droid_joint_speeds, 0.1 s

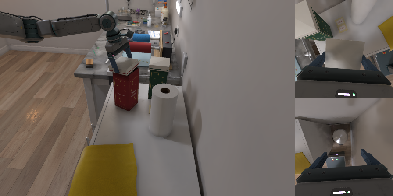R joints 48 0 68 0 -115 0, 724 -239 225, 0 0 -100, 0 -100 0, 110. L joints 10 64 92 65 -85 -26, 539 612 248, 28 -2 -96, -45 -89 -11, 105. Torso joints 859. Camera 671 -225 687, -1 80 -60, 100 5 5

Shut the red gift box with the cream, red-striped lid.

[0.00, 0.00, 0.00, 0.00, 0.00, 0.00, 0.00, 0.13, -0.11, -0.09, -0.10, -0.09, -0.08, 0.11, 0.000]
